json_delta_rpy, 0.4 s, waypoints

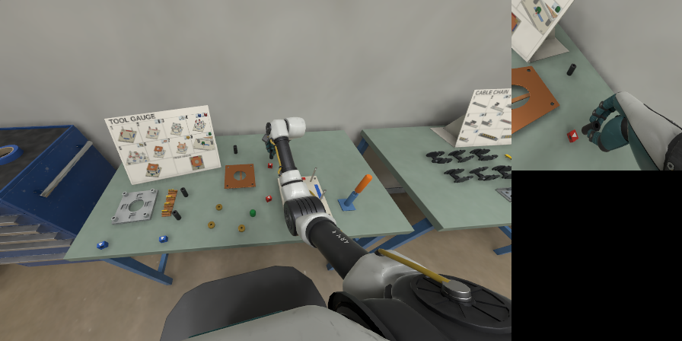R 655 -222 948, 1 0 -100, 97 24 1, 12, tips 16 32 124, 23 59 125, 6 59 125, -10 40 60, -21 40 55. Base. Head -12 48. Camera 76 -19 1502, 64 -14 -75, -21 -98 0

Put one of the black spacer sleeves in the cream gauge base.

{"arm": {"position": {"x": -81.2, "y": -23.0, "z": 48.9}, "rotation": {"roll": 0.5, "pitch": 0.4, "yaw": -3.7}, "grip": 0.00, "thumb": {"thumb_x": 0.0, "thumb_y": 12.5, "thumb_z": -4.0}, "index": {"index_x": -0.8, "index_y": -4.3, "index_z": -1.6}, "middle": {"middle_x": 0.0, "middle_y": -7.0, "middle_z": -3.0}, "ring": {"ring_x": -0.9, "ring_y": 0.9, "ring_z": -3.3}, "little": {"little_x": -0.2, "little_y": 0.3, "little_z": -2.6}}}
